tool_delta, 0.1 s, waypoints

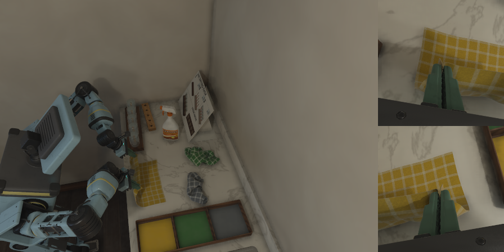R -255 1254 797, 56 82 13, 22 0 -97, 2. L -302 1252 1005, 56 82 13, 22 0 -97, 2. Base. Camera 1396, 1 71 70, 100 -1 0

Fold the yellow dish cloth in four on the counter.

R498501500500500500499 L498500500500500500498 B500500500
